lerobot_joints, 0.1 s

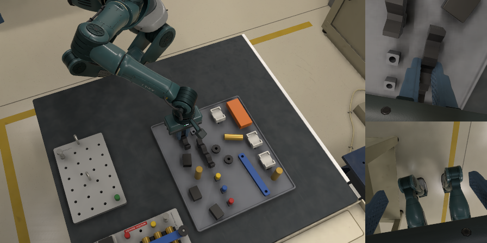R joints 104 15 -70 88 -76 114 -101, 416 -29 228, 0 0 -100, 0 -100 0, 110. L joints 118 31 96 97 67 67 -47, 144 651 33, 0 0 -100, 96 -26 0, 15. Torso joints 165. Base. Camera 516 1039 1034, -35 -37 -86, -77 63 4
{"right_j1.pos": 104.2, "right_j2.pos": 15.3, "right_j3.pos": -69.7, "right_j4.pos": 88.4, "right_j5.pos": -75.7, "right_j6.pos": 113.7, "right_j7.pos": -101.3, "right_grip.pos": 100, "left_j1.pos": 118.0, "left_j2.pos": 30.5, "left_j3.pos": 96.3, "left_j4.pos": 97.4, "left_j5.pos": 67.0, "left_j6.pos": 67.3, "left_j7.pos": -47.1, "left_grip.pos": 14, "t1.pos": 165.1, "forward.pos": 0.0, "left.pos": 0.0, "turn_left.pos": 0.0}

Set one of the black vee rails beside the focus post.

{"right_j1.pos": 104.2, "right_j2.pos": 15.3, "right_j3.pos": -69.7, "right_j4.pos": 88.5, "right_j5.pos": -75.7, "right_j6.pos": 113.7, "right_j7.pos": -101.3, "right_grip.pos": 100, "left_j1.pos": 118.4, "left_j2.pos": 30.2, "left_j3.pos": 95.6, "left_j4.pos": 97.4, "left_j5.pos": 66.6, "left_j6.pos": 67.9, "left_j7.pos": -47.0, "left_grip.pos": 0, "t1.pos": 165.1, "forward.pos": 0.0, "left.pos": 0.0, "turn_left.pos": 0.0}
